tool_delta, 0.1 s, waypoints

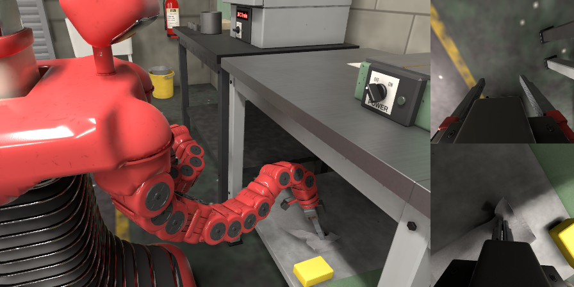R 364 769 812, 39 91 -12, -28 0 -96, 2. L -208 802 1155, 0 100 0, 100 0 2, 80. Camera 1087, 0 45 89, 100 1 0

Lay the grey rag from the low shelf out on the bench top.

R496508470500499499498 L500501500
